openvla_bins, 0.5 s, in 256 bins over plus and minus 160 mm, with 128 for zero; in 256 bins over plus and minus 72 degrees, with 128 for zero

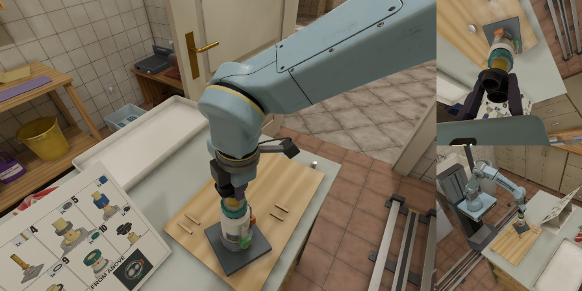R 37 87 423, 7 74 67, 46 58 -68, 41. Camera 603, -9 -73 -68

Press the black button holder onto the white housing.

128 130 128 128 130 127 112
